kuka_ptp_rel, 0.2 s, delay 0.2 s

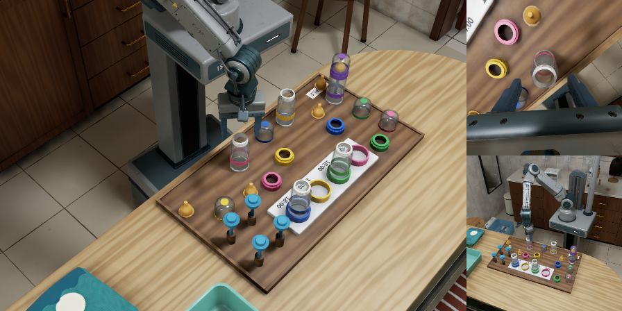R joints -99 -48 -115 126 -61 50 58, 406 -200 143, 0 0 -100, -56 -83 0, 71. Torso joints 586. Base. Camera 1181 -906 1260, -49 43 -76, 65 76 1

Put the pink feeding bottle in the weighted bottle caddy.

PTP_REL {A1 -2.14, A2 -2.15, A3 -3.50, A4 0.18, A5 -3.96, A6 -2.14, A7 2.76}
